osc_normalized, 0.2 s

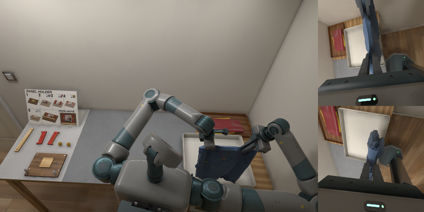R 391 -411 399, 11 31 -95, -96 -20 -17, 10. L 359 -248 401, 23 -30 -92, -96 -20 -18, 11. Base. Camera -335 -104 1349, 69 16 -70, 24 -97 2

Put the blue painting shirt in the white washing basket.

[-0.009, -0.005, -0.073, 0.003, 0.005, -0.012, 0.92, -0.012, -0.002, -0.077, 0.000, 0.000, 0.000, 0.92, 0.000, 0.000, 0.000]
